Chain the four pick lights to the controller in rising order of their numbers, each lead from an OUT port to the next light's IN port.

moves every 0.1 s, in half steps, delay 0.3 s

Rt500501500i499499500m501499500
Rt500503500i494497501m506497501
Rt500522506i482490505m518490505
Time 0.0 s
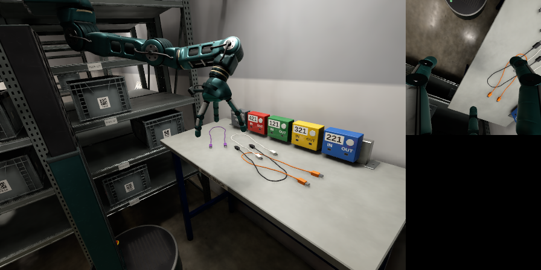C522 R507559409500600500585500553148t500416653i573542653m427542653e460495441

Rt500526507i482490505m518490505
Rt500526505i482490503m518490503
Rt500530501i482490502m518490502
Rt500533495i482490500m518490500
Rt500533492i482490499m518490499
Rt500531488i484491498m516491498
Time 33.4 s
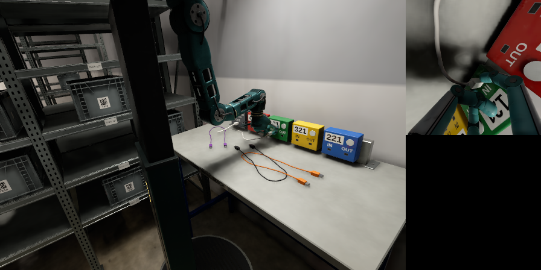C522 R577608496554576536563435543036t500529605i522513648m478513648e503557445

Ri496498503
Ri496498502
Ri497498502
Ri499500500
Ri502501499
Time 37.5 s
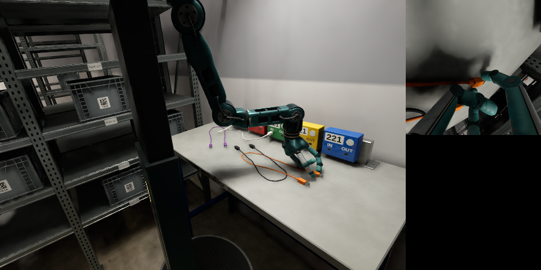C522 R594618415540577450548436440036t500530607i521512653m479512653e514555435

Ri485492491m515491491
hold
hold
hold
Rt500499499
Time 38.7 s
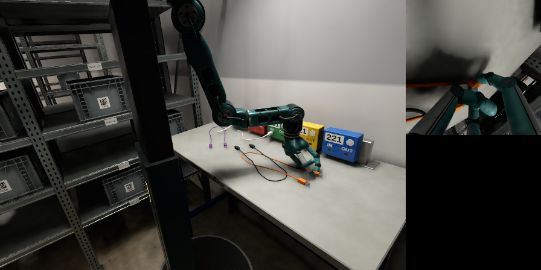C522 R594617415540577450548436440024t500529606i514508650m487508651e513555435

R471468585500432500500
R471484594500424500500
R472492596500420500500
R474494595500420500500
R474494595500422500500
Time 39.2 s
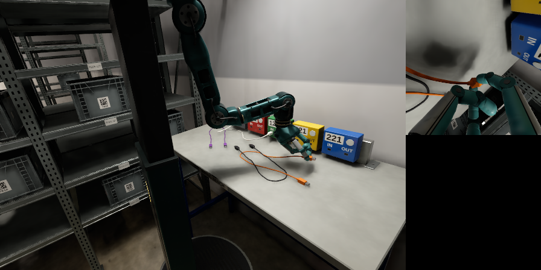C522 R589605430557577470568436464024t500529606i514508650m487508651e502558437

R474494595500422500500
R473492592500422500500
R476492587502428500500
R483494570502442500500
R488496549500460500500
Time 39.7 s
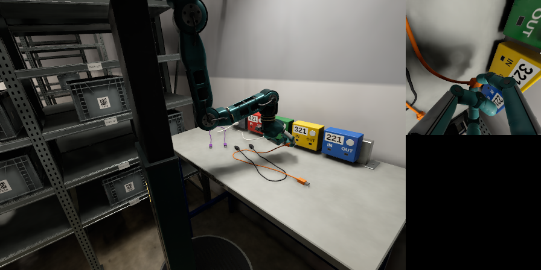C522 R583604456563577514575436518024t500529606i514508650m487508651e496558437

R494500525500480500500
R498500508
hold
hold
hold
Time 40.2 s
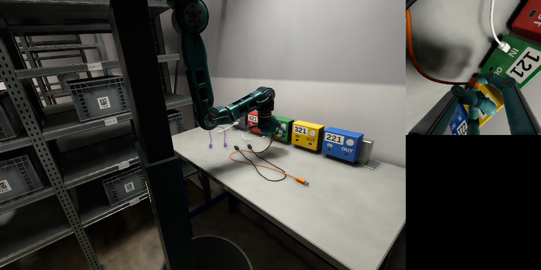C522 R579603471553577536563436544024t500529606i514508650m487508651e497558438

hold
hold
hold
R501510515
R505520530
R507524537502502500500
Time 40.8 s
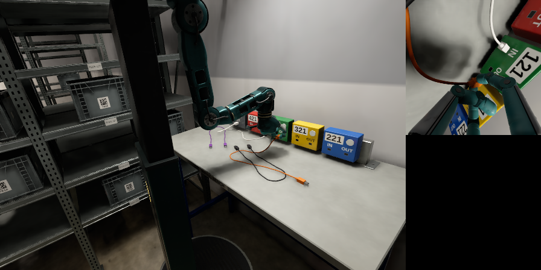C522 R579602470553576536563436544023t500529606i514508650m487508651e497558438

R510520533
R512514526
R514508520
R515504516
R516500512
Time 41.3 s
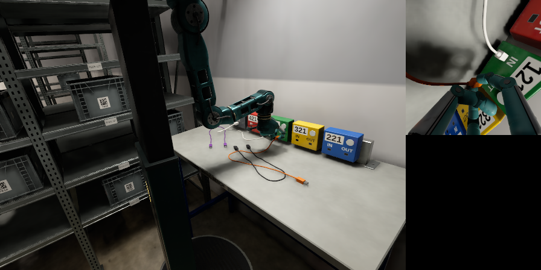C522 R581607478553576536563435543024t500529606i514508650m487508651e500558440

R516500510
R514500510
R509500506
R507498504500500498500
hold
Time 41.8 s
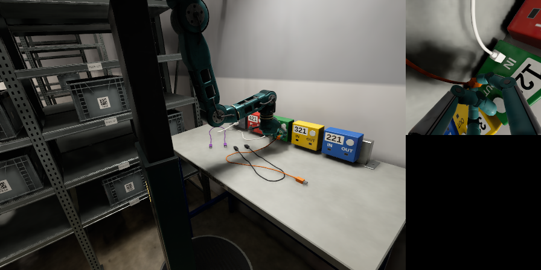C522 R584608481553577536564436543023t500529606i513508649m487508650e504557442

hold
hold
R516500510
R525500516
R528500519
R532498520t500501501i489494494m511494494
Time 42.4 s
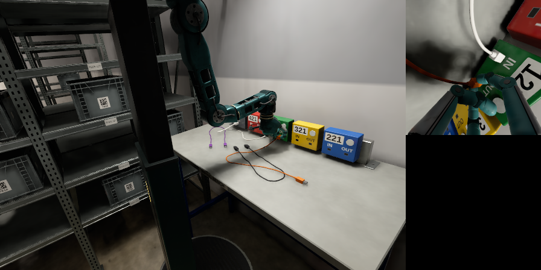C522 R584608481553576536563435542023t500529606i513508649m487508650e504557442

R529500517t500500498
hold
R516498510
R505498503
R499498498t500500501
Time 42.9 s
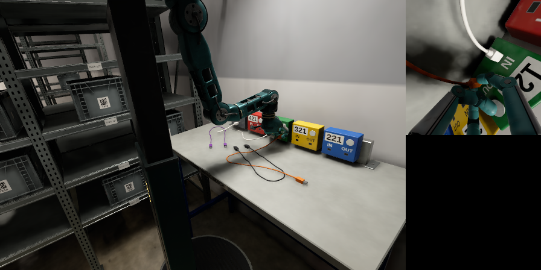C522 R587608483553577536564436543023t500529605i514508649m487507649e509556444

R493498494
R493500494
Rt500500502
hold
hold
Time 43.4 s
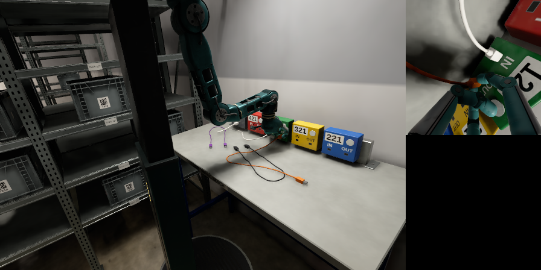C522 R587608483554576536563435542024t500529605i514508649m487508650e507557443

Rt500500498i505503499m495503499
Ri507504499m493504499
Ri507504498m493504498
Ri509505500m491505500
Ri504503502m495503502
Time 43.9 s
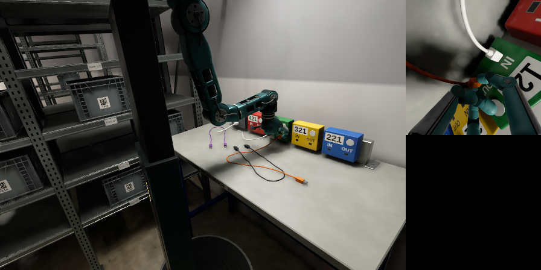C522 R586608483554576536563435542027t500529605i516509649m485509650e506557443

R500500500t500500501i501500503m498501503
Rt500500502i498499503
Ri498499502m502499502
hold
hold
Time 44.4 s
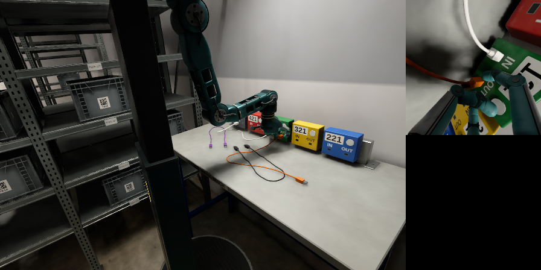C522 R586608482554576536563435542039t500529605i524514650m476514651e506557442

hold
R484484488500502500500
R468468471500506500500i500500501
R458466444500522500500
R461476418500542500500
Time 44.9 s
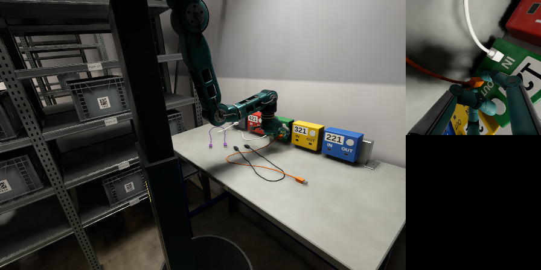C522 R586608482554576536563435542037t500529606i522513652m478513653e505557442

R472494398500564500500
R482508388500580500500
R488516384500586502500
R490516384500586502500
R492516385498586500500
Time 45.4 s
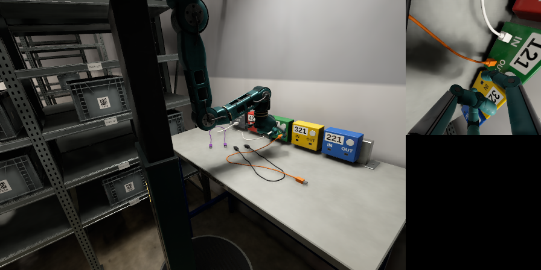C522 R577602462563576516574435518037t500529606i523513653m478513653e491558436

R490516382498586500500
R490514382500584502500
R492512391500580502500
R495510414500564502500
R497508439498544500500
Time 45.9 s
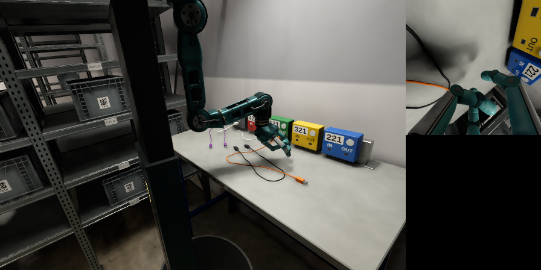C522 R574606430555577467566436461037t500529606i523513653m478513653e490558436

R498504468498524500500
hold
R500498500
hold
R500500500
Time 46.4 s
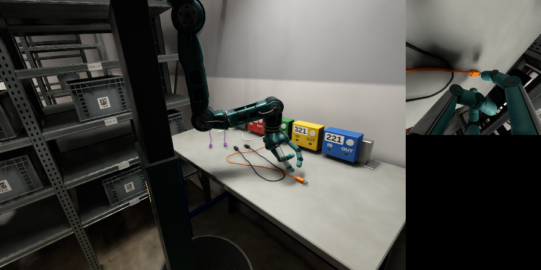C522 R573608413536577447544436437037t500529606i523513653m478513653e494558436

hold
R504506493
R511518482
R515528475
R512534476
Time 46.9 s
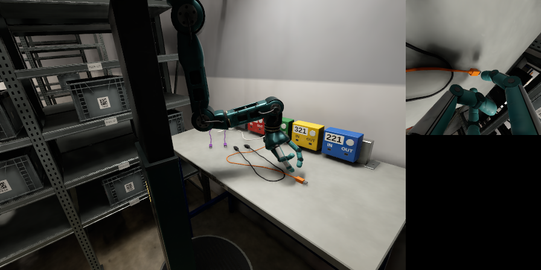C522 R573609412536577447544436437037t500529606i523513653m478513653e494558436

R508532483
R504528491
R503520497
hold
hold
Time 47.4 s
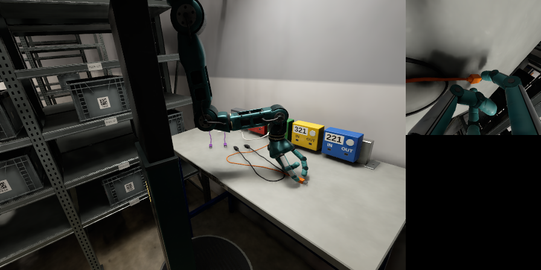C522 R576616407536577447544436437037t500529606i523513653m478513653e497558435

hold
Ri492495501m509495500
Ri484491492m515491492
Ri484491492m515491492
Ri485491491m515491491
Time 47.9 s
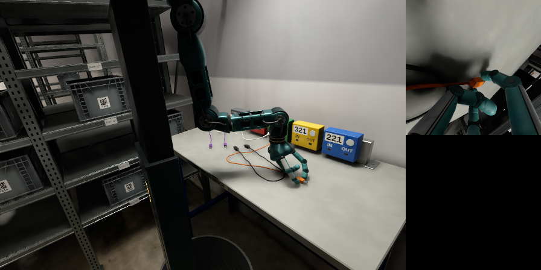C522 R576618407536577447544436437035t500529606i521512653m480512653e497558435

Ri485491491m515492491
hold
hold
hold
Rt500500499
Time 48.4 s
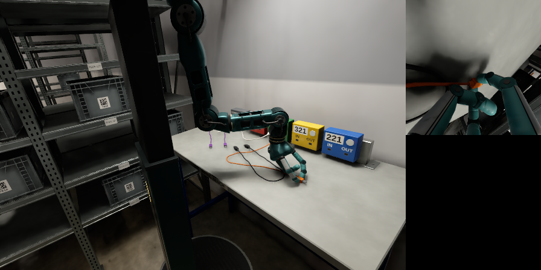C522 R576618407536577447544436437024t500529606i514508650m487507649e497558435

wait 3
R501472502500496500500
R507446504500488500500
R526440511500464500500
R543452517500442500500
R556470522500426500500
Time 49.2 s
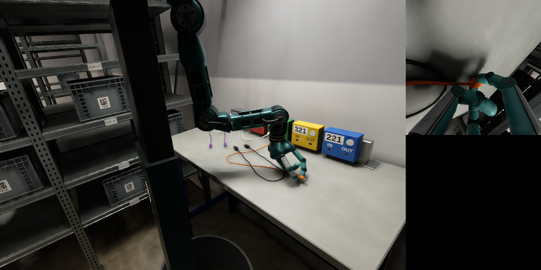C522 R576612408538577449546436439023t500529605i514508650m487507649e497558435

R560484525500420500500
R562492526500420500500
R562492524500420500500
R564492524500418500500
R564492524500418500500
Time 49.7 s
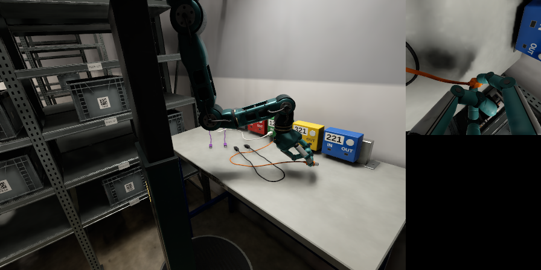C522 R591605414561577481573436478024t500529605i514508650m487507649e504557433

R562492526500420500500
R558492523500426500500
R547494518500442500500
R532496514500458500500
R515498508500478500500
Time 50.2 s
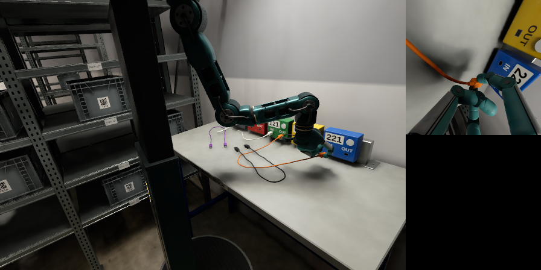C522 R607603422559577526570436531023t500529605i514508650m487507649e522552428

hold
hold
hold
hold
hold
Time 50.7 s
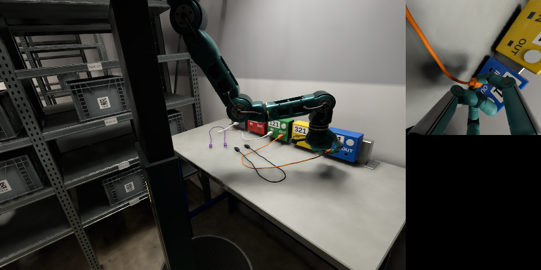C522 R611603424553577537563436544024t500529605i514508650m487507649e528549427

R502510515500498498500
R505520530500496498500
R507526537502496499500
R511522532502496499500
R512514526
R516508520500498498500
